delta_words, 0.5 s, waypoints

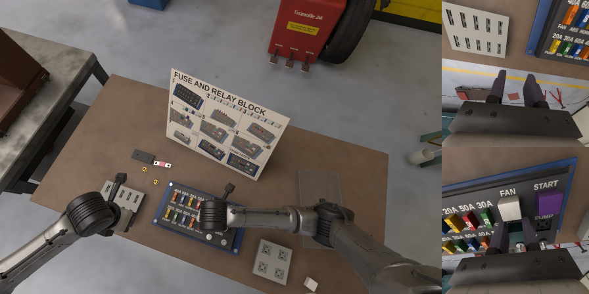R -20 746 30, 0 100 0, 95 0 -32, 27. L -286 657 30, 1 100 0, 95 -1 -32, 35. Base. Head -11 69. Camera 1660, 0 93 36, 100 0 0

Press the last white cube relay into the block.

R up 6 tipaway 0 open 15 L right 0 B500500500 E500500
